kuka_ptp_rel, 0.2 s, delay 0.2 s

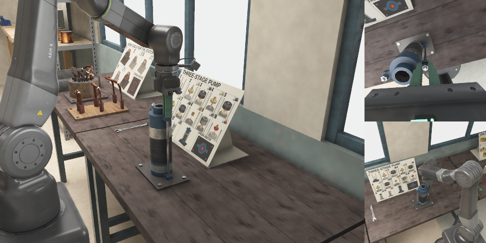R joints -20 26 92 1 62 32, 493 104 243, 0 0 -100, -20 -98 0, 12. Torso joints 472. Base. Camera 32 -769 606, 47 80 -37, 86 -51 0

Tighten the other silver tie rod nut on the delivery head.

GRIP(0.0)
